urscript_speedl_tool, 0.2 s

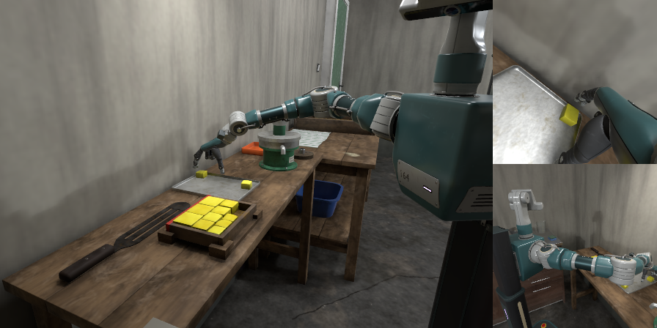R -148 372 1125, -8 100 4, -92 -9 37, 96, tips 15 -12 123, 24 106 124, 6 106 126, -10 40 66, -21 39 59. Base. Camera 418, 0 30 95, 100 0 0

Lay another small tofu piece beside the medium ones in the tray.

speedl(in_tool([0.000, 0.005, 0.056, -0.03, 0.02, 0.00]), a=5)
rq_move(0)
set_thumb([0.000, 0.000, 0.000])
set_index([0.000, 0.000, 0.000])
set_middle([0.000, 0.000, 0.000])
set_ring([0.000, 0.000, 0.000])
set_little([0.000, 0.000, 0.000])
set_base([0.000, 0.000, 0.00])
